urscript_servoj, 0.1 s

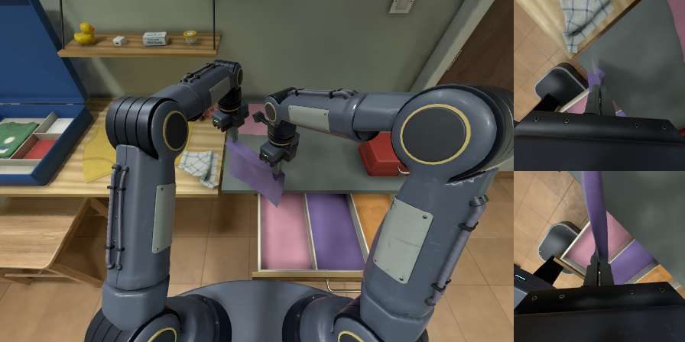R joints -29 34 -6 91 -17 64 -14, 465 -61 1012, 0 0 -100, 72 -69 0, 2. L joints -25 54 -16 56 -7 77 62, 602 80 1010, 0 0 -100, 72 -69 0, 2. Torso joints 529. Base. Head 0 52. Camera 49 0 1536, 61 0 -79, 0 -100 0
servoj([-0.5015, 0.5960, -0.0996, 1.5967, -0.2942, 1.1151, -0.2397]) # right
rq_move(249) # right
servoj([-0.4277, 0.9369, -0.2797, 0.9774, -0.1186, 1.3375, 1.0851]) # left
rq_move(249) # left
set_torso([0.529])
set_base([0.000, 0.000, 0.0000])
set_head([0.0001, 0.9065])

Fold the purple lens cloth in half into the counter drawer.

servoj([-0.5471, 0.5770, -0.1196, 1.6407, -0.2806, 1.0991, -0.1104]) # right
rq_move(255) # right
servoj([-0.4270, 0.9371, -0.2578, 0.9814, -0.1354, 1.3363, 0.9990]) # left
rq_move(255) # left
set_base([0.000, 0.000, 0.0001])
set_head([-0.0009, 0.9067])
